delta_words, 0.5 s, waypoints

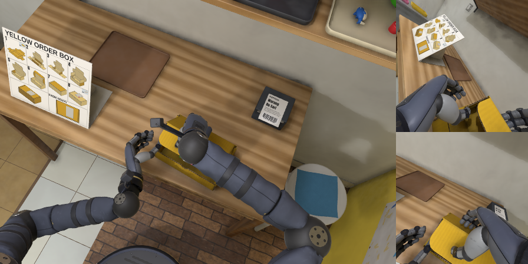R 18 824 351, -26 96 5, 41 6 91, 56, tips 15 11 125, 21 82 125, 4 82 125, -13 83 122, -27 85 109. L -70 878 357, 70 20 69, 71 -12 -69, 28, tips 15 -25 125, 21 -68 126, 4 -69 125, -12 -69 122, -27 -71 109. Base. Camera 1812, 7 91 40, 100 -8 0

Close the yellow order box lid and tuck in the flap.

R down 1 away 1 tipaway 0 open 1t499500499i500499500m500499500r500500500 L left 30 up 3 away 7 tipaway 10 cw 27 tipleft 13 open 8t500505500i500495500m500496500r500495500l500495500 B500500500
